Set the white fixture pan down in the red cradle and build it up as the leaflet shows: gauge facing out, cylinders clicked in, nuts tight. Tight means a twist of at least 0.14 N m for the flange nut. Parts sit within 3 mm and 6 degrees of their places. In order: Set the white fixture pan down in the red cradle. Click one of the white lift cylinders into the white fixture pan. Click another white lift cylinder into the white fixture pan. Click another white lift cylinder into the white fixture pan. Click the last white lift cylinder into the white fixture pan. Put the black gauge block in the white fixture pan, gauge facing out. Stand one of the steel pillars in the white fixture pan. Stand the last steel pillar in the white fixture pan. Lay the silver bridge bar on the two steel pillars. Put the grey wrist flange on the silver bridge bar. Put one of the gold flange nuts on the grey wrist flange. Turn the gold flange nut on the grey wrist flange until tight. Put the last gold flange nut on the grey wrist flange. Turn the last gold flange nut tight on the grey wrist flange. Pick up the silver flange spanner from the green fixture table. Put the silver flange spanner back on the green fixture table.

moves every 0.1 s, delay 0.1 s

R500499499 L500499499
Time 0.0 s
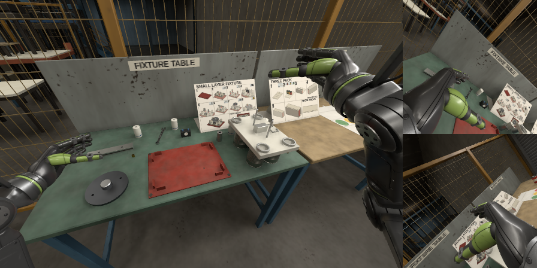C536 R549517344440509579576476560096t515488623i521606624m504606625r487607622l472604602e604580291 L415572334569518570571504430096t515512623i521394624m504394625r487393622l472396602e415629244

R500496499 L500496499
R500489499e500490500 L500489499e500491500
R500482498e501483499 L500482499e501482498
R500480498e501481498 L500480499e502480498
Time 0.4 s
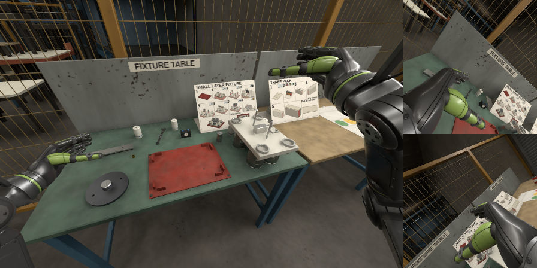C536 R549516344440509579576476560096t515488623i521606624m504606625r487607622l472604602e604580291 L415571334569518570571504430096t515512623i521394624m504394625r487393622l472396602e414630245

R500485499e500486499 L500485499e502485499
L500492499e501493499
hold
hold
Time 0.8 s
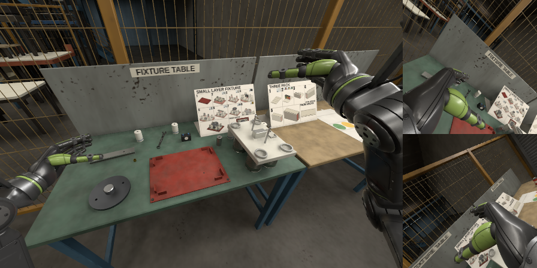C536 R549517344440509579576476560096t515488623i521606624m504606625r487607622l472604602e604580291 L415572334569518570571504430096t515512623i521394624m504394625r487393622l472396602e415629244

R500498498
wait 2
Lr500501500
Li501500500m501500500r500518501l500505503
Li502500500r501547490l503533506
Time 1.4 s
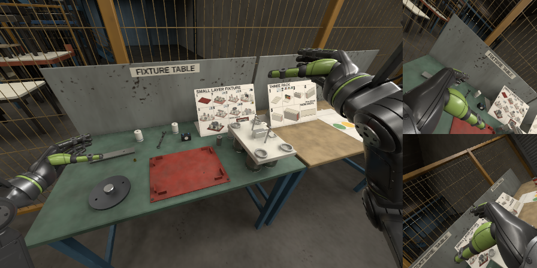C536 R549517344440509579576476560096t515488623i521606624m504606625r487607622l472604602e604580291 L415572334569518570571504430096t515512623i521394624m504394625r487393622l472396602e415629244

Li502500500m502500500r502562461l507560489
Lr502543450l507557460
Lr501517458l502528455
hold
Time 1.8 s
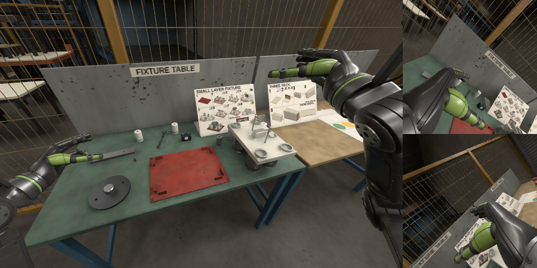C536 R549517344440509579576476560096t515488623i521606624m504606625r487607622l472604602e604580291 L415572334569518570571504430096t515512623i523395624m506394625r489458586l478457591e415629244

Lr501500494l500498489
Lr501500498
Rr500499500
Ri501500500m501500500r500482501l500495503 Lr500500499
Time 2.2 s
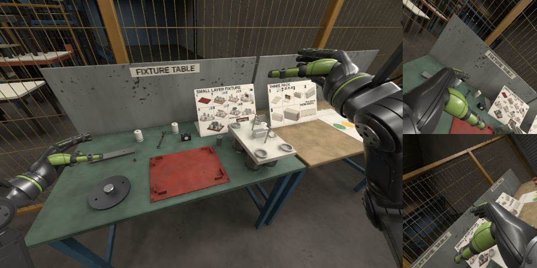C536 R549517344440509579576476560096t515488623i521606624m504606625r487607622l472604602e604580291 L415572334569518570571504430096t515512623i523394624m506394625r490460567l478461561e415629244

Ri502500500r501452490l503467506
Ri502500500m502500500r502438461l507440489
Rr502457450l507443460
Rr501484462l502472455
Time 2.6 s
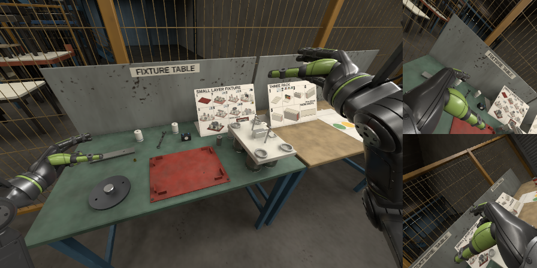C536 R549517344440509579576476560096t515488623i523605624m505606625r488556609l476568607e604580291 L415572334569518570571504430096t515512623i523394624m506394625r490460566l478461560e415629244

Rr501498481
Rl500502489
Rr500500495
B501495503
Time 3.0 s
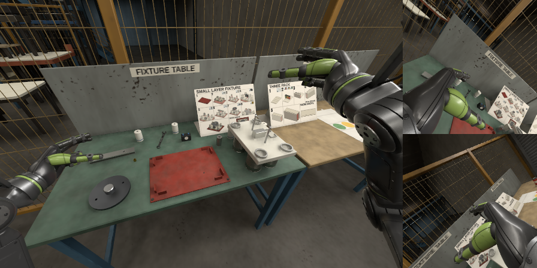C536 R549517344440509579576476560096t515488623i523606624m506606625r490540568l478539562e604580291 L415572334569518570571504430096t515512623i523394624m506394625r490460566l478461560e415629244

B504486508
B507475513
L506498500 B510465518
B513457523
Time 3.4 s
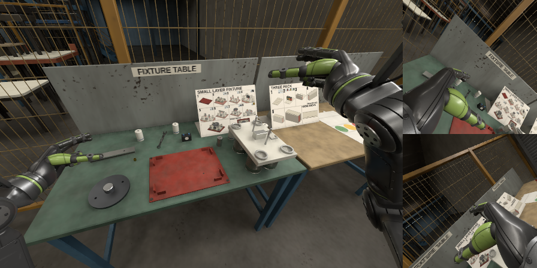C536 R549516344440509579576475560096t515488623i523606624m506606625r490540566l478539560e607580291 L416572335569518570571504430096t515512623i523394624m506394625r490460566l478461560e417629245

B515450527
B516444530
B517441531
B518441532
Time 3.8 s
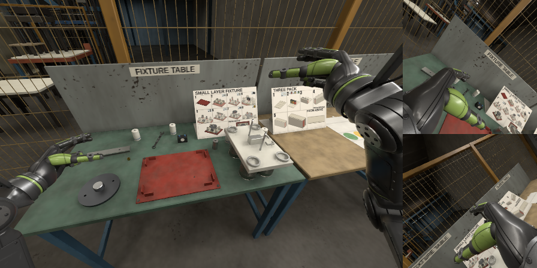C536 R549517344440509579576476560096t515488623i523606624m506606625r490540566l478539560e605580291 L415572334569518570571504430096t515512623i523394624m506394625r490460566l478461560e415629244

B518442532
B517444530
B515449527
B513457523
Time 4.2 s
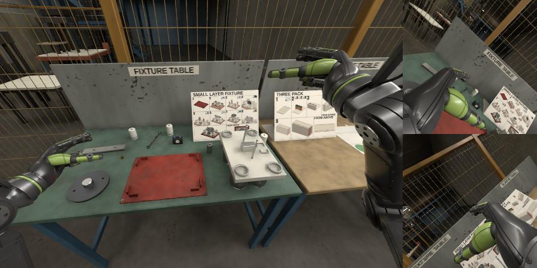C536 R548517344440509579576476560096t515488623i523606624m506606625r490540566l478539560e604580291 L415572334569518570571504430096t515512623i523394624m506394625r490460566l478461560e414629244

B510465520
B507473515
B504483509
hold
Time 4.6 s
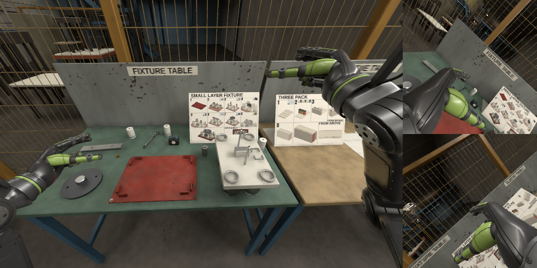C537 R548517344440509579576476560096t515488623i523606624m506606625r490540566l478539560e603579291 L414572334569518570571504430096t515512623i523394624m506394625r490460566l478461560e413629243

R498498498
hold
hold
hold
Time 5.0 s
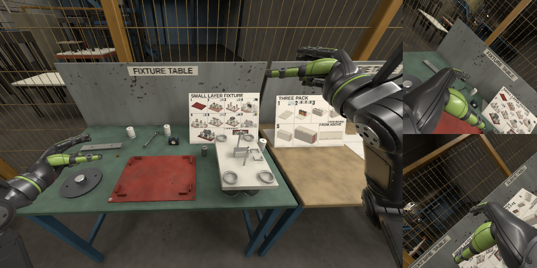C536 R548516344440509579576475560096t515488623i523606624m506606625r490540566l478539560e604579291 L415572334569518570571504430096t515512623i523394624m506394625r490460566l478461560e415629244

hold
hold
hold
hold
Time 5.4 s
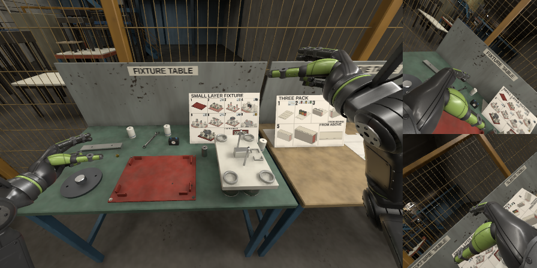C536 R549517344440509579576476560096t515488623i523606624m506606625r490540566l478539560e604580291 L415572334569518570571504430096t515512623i523394624m506394625r490460566l478461560e415629244

R500506503499497496500t500501500 L509501499499503504500t500499500
R502513509498495492500i500498501 L520503499499506508500i500502501
R505520513496493489500t500505501i500496501m500497500r500500499l501500499 L530505499498508511500t500495501i500504501m500503500r500500499l501500499
R505524515495491486500t500502501i500498501r501500500 L535506499498509513500t500498501i500502501r499500500
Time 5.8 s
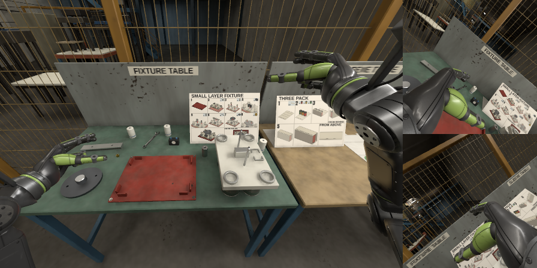C536 R549520346438514577572472564096t515489623i523605624m506606625r490540566l478539560e607581288 L419573334571523567567508426096t515511623i523395624m506394625r490460566l478461560e414629244

R504525516496490485500 L537506499498510514500
R503525516496490486500t500501500i501499500m500498500r500500501 L537506499498510514500t500499500i501501500m500502500
R503525516495490486500 L537507500498510514500
R503525516495490485500t500502500m500499500 L538507500497511515500m500501500r501500500
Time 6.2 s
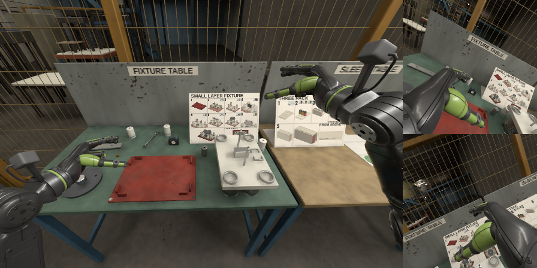C536 R550532353432533566555463575096t515491624i523603625m506603625r491540566l479539559e613584279 L435577334573540556554517417096t515509624i523397625m506397625r490460566l479461559e410627246

R502524516496491485500i500499500m500498500 L537506499497510514500t500499500i500501500m500502500
R502525517496491485500t500502500m500499500 L537506499498510514500t500498500m500501500
R502526517495490485500t500507501i500497500m500497500r500500499 L538507499498511515500t500493501i500503500m500503500
R502525516495490485500t500502500m500497500r500501500 L537507499498511515500t500498500m500503500
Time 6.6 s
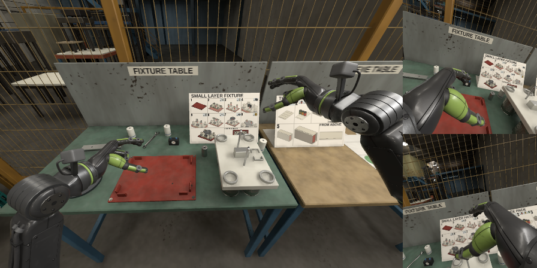C536 R551545361433553552534459585092t515494624i524600625m506601625r490540566l479539559e616581276 L452581334570558542535524409093t515507624i524400625m506399625r490460566l479461559e407623254

R502525516496491485500t500506501i500497500m500496500r500500499 L537506499498510514500t500493501i500503500m500504500
R502525516496491485500t499500500i499500500m500499500r500500501 L538506499497510514500t499500500
R501525516495490486500t500505500i500498500m500498500r500500499 L538507499497510514500t500496500i500502500m500502500
R501526517495490485500t500499500i500499500m500499500r500500501 L539507500498510514500t500501500i499500500
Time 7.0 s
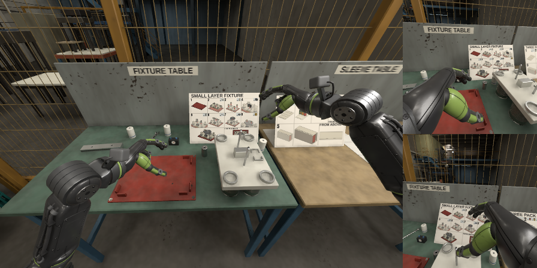C536 R552557368441571539511460591084t515499625i524597625m506598625r490540566l479539559e615579278 L468585334560574529515526404083t515501625i524403625m506403625r491460566l479461559e408618268

R501526517495490485500t500504500i500497500m500496500r500500499 L539507499498511514500t500496500i500502500m500503500
R500525516496491485500t500499500i500498500r500500501 L538507499498511514500t500500499i500502500
R500525516496491485500t500505500i500498500r500500499 L538507499498510514500t500495500i500503500m500503500
R500526516496490485500t500500499i500498500m500498500r500500501 L538507499497510514500t500501500i500502500
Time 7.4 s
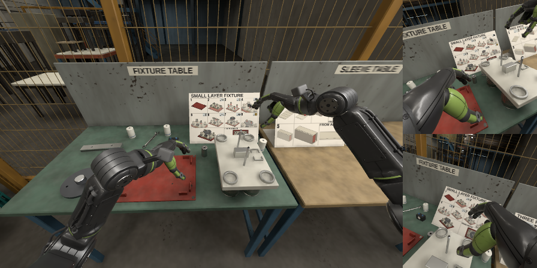C537 R553570375453585524489467594078t515501625i524594626m506594625r490540566l479539559e611577284 L485589333547587518494523403078t515499625i524405626m506405625r491460566l479461559e416613282

R500526516496490485500t500505500i500497500m500497500r500500499 L538507499497510514500t500501500
R500526517495491485500t500499500r500500501 L539507499498510514500t500501500i500499500e526478527
R499525516495491485500 L538507499498510514500t500494500i500502500m500502500e520470528
R499526516496490485500t500499500 L537507499498510514500t500497500i500503500m500503500e518465528
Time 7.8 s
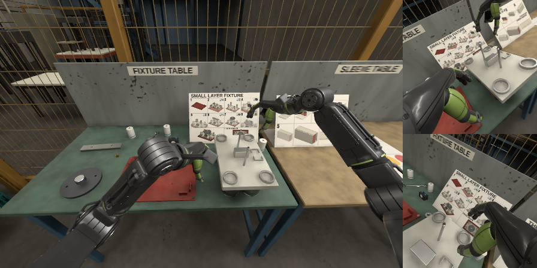C537 R555582383471595512468479592073t515504625i524592625m506591625r490540566l479539559e604575292 L502594333528596508475515404077t515499624i524407625m506407625r491460566l479461559e429605295

R499526516496490485500t500506500i500498500m500498500r500500499 L537508499498510514500t500491500i500505500m500505500r500500499e520462526
R499525515496491485500t500502500r500500499 L536508498498510513500t500501500i500502500m500502500r499500500e523463522
R499520512497493488500t500506500i500496500m500496500 L530505498498508510500e521468516
R499515508498495491500t500498500i500499500m501500500 L522503499499506507500r500500501e516475511
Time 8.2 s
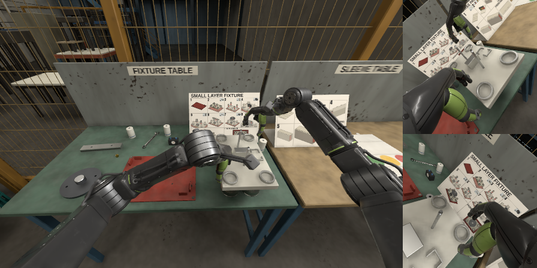C537 R555594390492600502452494587069t515506625i524590625m506590625r490540566l479539559e594572300 L518598333507600502458504409066t515492625i524411625m506411625r490460565l479461559e438589306

R499506503499497495500 L511501499499503503500t500501500e507485506
Ri500501500m500501500 L502500498500501501500e503497501
Le499500500
R499499499
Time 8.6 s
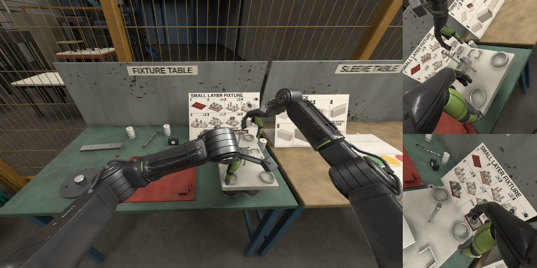C537 R556599392500600499447500585069t515505625i524589625m507589625r490540566l479539559e589570303 L524599333499600500453500412070t515496625i524411625m506411625r490460566l479461559e442582309

hold
hold
hold
R498497498 L498498499
L498497498
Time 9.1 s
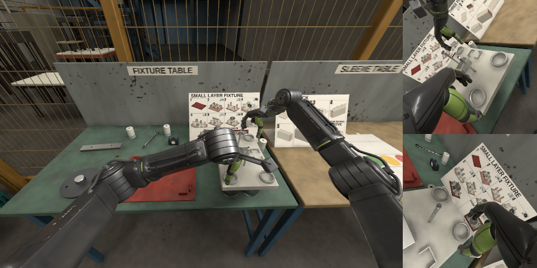C537 R556599392500600500447500585070t515504625i524589625m506589625r490540566l479539559e590570303 L524599333500600500453500412070t515496625i524411625m506411625r490460566l479461559e442581309

R498497498
hold
hold
hold
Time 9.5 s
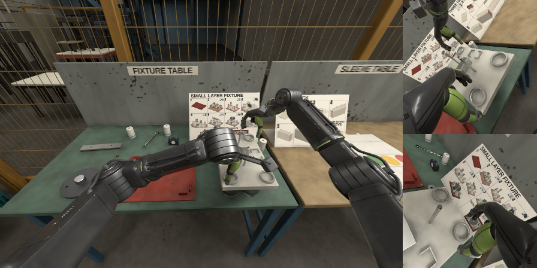C537 R555598392500600500447500585070t515504625i524589625m506589625r490540566l479539559e590570303 L524599332500600500453500412070t515496625i524411625m506411625r490460566l479461559e442581309

R499509500t500502500i500499500m500498500 L500508502t500498500i500501500m500502500
R499518502501501499500t500507500i500496500m500496500r500501498l500500499 L500517505500501499500t500493500i500503500m500504500r500500498l500500499
R499519502t500502500i500499500m500499500r500501500l500500501 L499518504t500498500i500501500m500501500r499500500l500500501
R499515500t500498500i500501500m500501500r500500501l500500501 L499515501t500502500l500500501
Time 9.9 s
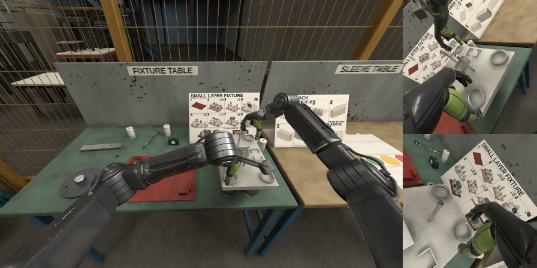C537 R556604393501600500448500585064t515508625i524587625m506587625r490540565l479539559e589572303 L524603334500600500452500412064t515492625i523413625m506413625r490460565l479461559e441583308

R499511499 L499512499r500500501
R500509498 L499510498t500502500
R499505499 L499505499
R499503499 Lm501499501
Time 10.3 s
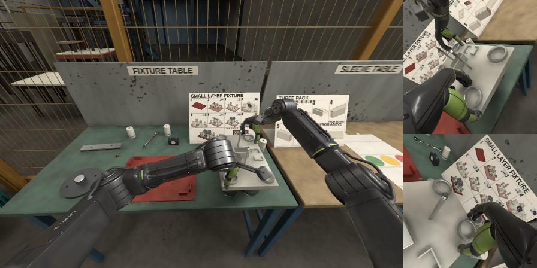C537 R556608393500600501448500585068t515505625i524588625m506588625r490540566l479539560e589575302 L525608335501600501452501412068t515495625i523412625m506412625r490460566l479461560e440586307

Lm501499501
hold
Rt501504500i500495500m500495500 Lt500496500i500505500m500505501
R500501498 L499502498
R499500498m500495500 L499500497498500501500
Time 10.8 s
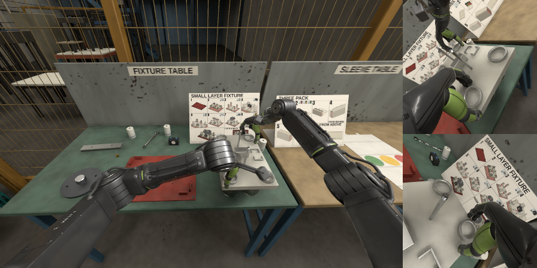C536 R556608394500600501448500585066t514505625i524587625m506586625r490540566l479539560e589575303 L525608335501600502452502412065t515494625i524414625m506413625r490460566l479461560e440587308

R499499498t501504500i500495500m500499500 L499500497t500496500i500505500m500505500
Rt500504500i500495500 Lt500496500i500505500m500505500
Rt500504500i500495500 Li500505500m500505500
Rt500504500i500495500 Lt500496500i500505500m500505500
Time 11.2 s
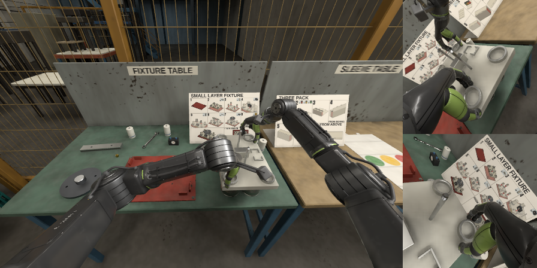C537 R555608393501600501448500585059t515509625i524582625m506585625r490540566l479539560e589575302 L525607334501600500452501412057t515491625i524420625m506417625r490460566l479461560e441586307

Rt500504500i500495500 Lt500496500i500505500m500505500
Rt500504500i500499500m501500500 Lt500496500i500505500m500505500
Rt500504500 Lt500496500i500501500m500505500
Rt500504500i500501500 Lt500495500m501500500
Rt500504500 Lt500493499i500504499m500503499
Rt500504500 Lt502477496i499513498m500511497r500500497l500500498
R499500499t500504500 Lt503463490i498521495m499519494
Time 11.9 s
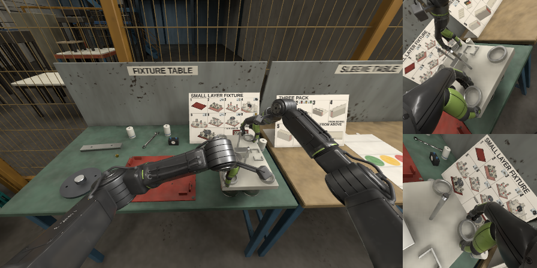C537 R555608393501600500448500585054t515515625i524580625m507586625r490540566l479539560e589575302 L525607334501600500452500412049t515486625i524423625m506422625r490460566l479461560e441586307

Rt500504500 Lt504459487i497523494m499522493r500500497l501500497
Lt504458486i497524494m500523493r500500497l501499497
Rt500506499i500496500m499496500 Lr500500497
R499499499t502522495i499488498m499488498r500500498l500500498 L498500498r500500497l500500498
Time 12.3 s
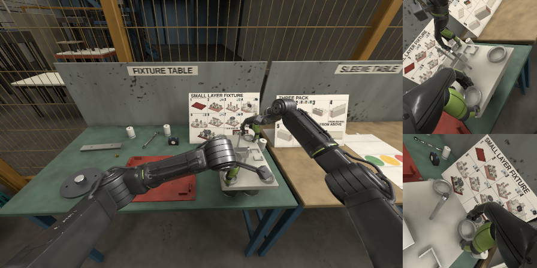C537 R555608393501600500448500585053t515516625i524581625m507587625r490540566l479539560e589575302 L525607334501600500452500412045t515484624i524424625m505423625r490460563l479460557e441586307

R499494499t503537489i498481497m499480496r500500497 L498495498r500500497l500500498
R499488498t504541486i498479496m500478495l501500497 L498489498
R499482499t504542485i498475495m500482496r500500497 L499483498t503459486m499523492r500499497l500499498
R498478499t503542484i498474494m500482495r500500497l501501497 L499480497
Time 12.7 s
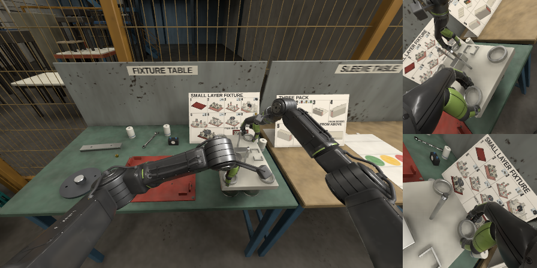C537 R555608392501600499448501585045t516519624i524579625m506580625r490540564l479539558e589575302 L524606334500600499452499412045t516484624i524425625m506423626r490460559l479460554e441586307

R498482498
R498487498i497475494r500500497l500500498 L499490497r499499499l500499498
R499491499l500500498
Rr500500497l500500498
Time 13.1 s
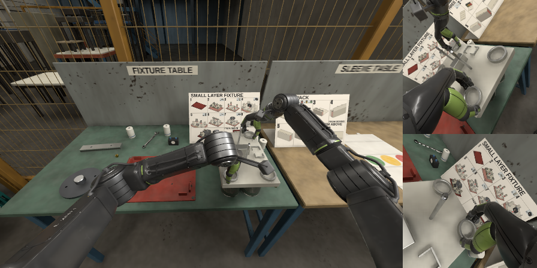C537 R555603392501600500448501585045t516519625i525579626m506580625r491540560l479540555e589573302 L524602333500600500452500412045t516484624i524425625m506424626r490459557l478459552e442583308

Lr500498499
Rr499501498l500501498 B499504497
B498512492
B497521487
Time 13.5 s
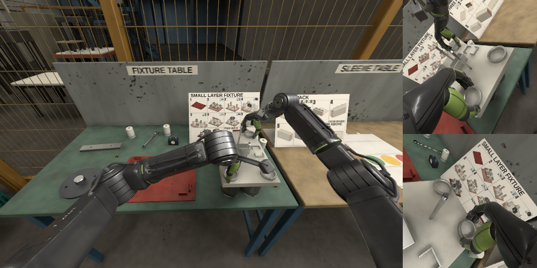C537 R555603392501600500448500585045t516519625i525579626m506580625r490540558l479540552e588572302 L524602333500600500452500412045t516484624i524425625m506424626r490457556l478458551e441583307

Rr500502499l500501499 B497529483
B496537478
B494543473
Lt502459486 B494550469
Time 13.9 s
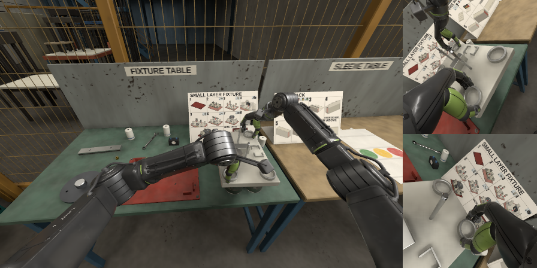C537 R554602392501600500448500585045t516519625i525579626m506580625r490542556l478542551e588572302 L524602333500600500452500412045t516484624i524425625m506424626r490457556l478458551e440583308

B494556465
R499495498 B493560462
B492563460
B493567459
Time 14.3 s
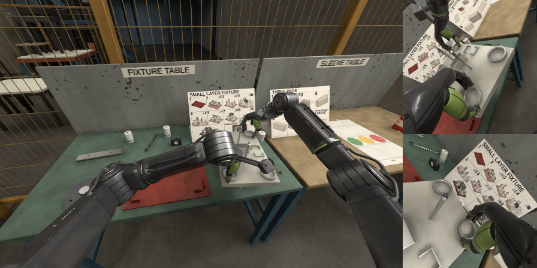C537 R555603392501600500448500585045t516519625i525579626m506580625r490542556l478542551e588572302 L524602333500600500452500412045t515484624i524425625m505423626r490457556l478458551e441583308

B493568458
B492569457
B492567458
B493567459
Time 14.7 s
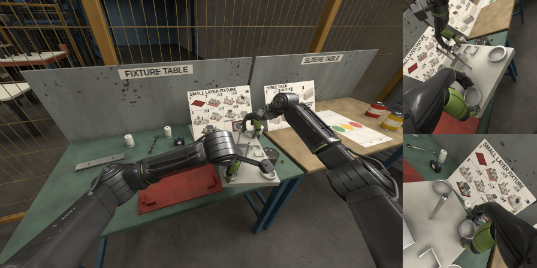C537 R555602392501600500448500585045t516519625i525579626m506580625r490542556l478542551e589572302 L524602334500600500452500412045t515484624i524425625m505424626r490457556l478458551e442583308

B493563461
B493560463
Rt501542484r500501500 B494556465
B494550468
